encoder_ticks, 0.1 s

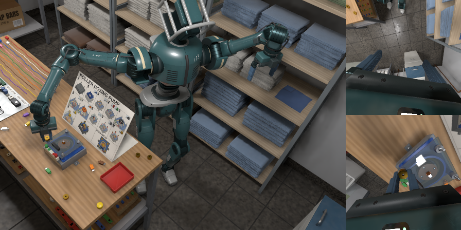R joints 83 121 -104 85 -85 70 146, 119 -695 977, 0 -1 -100, 6 100 -1, 22. L joints 141 41 -102 85 128 -115 48, 397 232 1390, 0 0 -100, 0 100 0, 110. Torso joints 495. Base. Camera 1167 -655 2206, -59 36 -72, 40 91 12
2989,3426,867,3014,1086,2847,3709,22,3657,2518,885,3012,3499,738,2593,110,495,0,0,2048

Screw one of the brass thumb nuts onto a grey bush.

2971,3425,874,3016,1096,2840,3913,14,3658,2518,885,3010,3499,736,2592,110,494,0,0,2048
